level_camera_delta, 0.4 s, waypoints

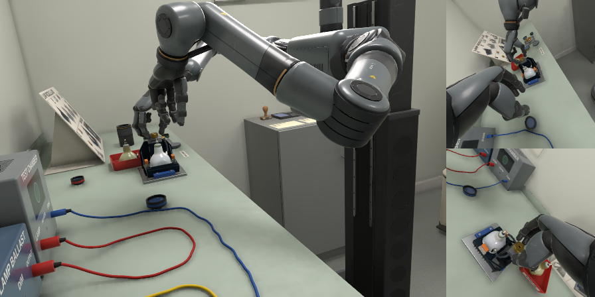R -231 203 1007, 1 100 1, -77 2 -64, 32, tips 17 23 123, 26 71 124, 6 71 125, -13 40 67. L -123 128 776, 0 100 0, 57 0 -82, 31, tips 16 -23 124, 26 -70 125, 6 -71 125, -13 -41 66. Base. Camera 322, -3 26 96, 99 10 0

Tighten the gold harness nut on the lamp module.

R497499499500425500500t499499500i499499500m500499500r500500499 L500500500500500500500t500500500i500500500m500500500r500500500 B500500500
